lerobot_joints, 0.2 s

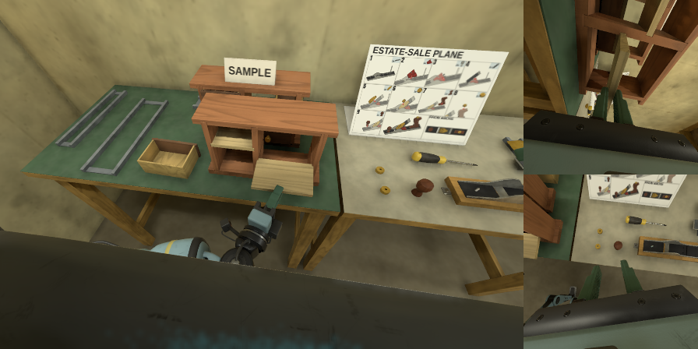R joints 69 82 -27 124 -95 89 19, 426 -402 304, 48 7 -87, 31 -94 10, 36. L joints 44 27 -82 116 -59 -65 -3, 429 7 85, 95 -32 1, -2 0 100, 11. Torso joints 478. Base. Head 8 53. Camera 137 11 541, 60 8 -80, 14 -99 0
{"right_j1.pos": 69.5, "right_j2.pos": 82.1, "right_j3.pos": -27.0, "right_j4.pos": 124.1, "right_j5.pos": -94.6, "right_j6.pos": 89.2, "right_j7.pos": 18.5, "right_grip.pos": 32, "left_j1.pos": 43.8, "left_j2.pos": 27.1, "left_j3.pos": -82.1, "left_j4.pos": 116.0, "left_j5.pos": -59.2, "left_j6.pos": -64.8, "left_j7.pos": -2.8, "left_grip.pos": 10, "t1.pos": 477.9, "forward.pos": 0.0, "left.pos": 0.0, "turn_left.pos": 0.0, "pan.pos": 7.9, "tilt.pos": 52.7}

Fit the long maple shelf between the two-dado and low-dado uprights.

{"right_j1.pos": 69.4, "right_j2.pos": 82.1, "right_j3.pos": -27.0, "right_j4.pos": 124.1, "right_j5.pos": -94.6, "right_j6.pos": 89.2, "right_j7.pos": 18.5, "right_grip.pos": 32, "left_j1.pos": 44.1, "left_j2.pos": 27.0, "left_j3.pos": -81.9, "left_j4.pos": 115.9, "left_j5.pos": -58.6, "left_j6.pos": -64.5, "left_j7.pos": -2.9, "left_grip.pos": 0, "t1.pos": 478.0, "forward.pos": 0.0, "left.pos": 0.0, "turn_left.pos": 0.0, "pan.pos": 7.9, "tilt.pos": 52.7}
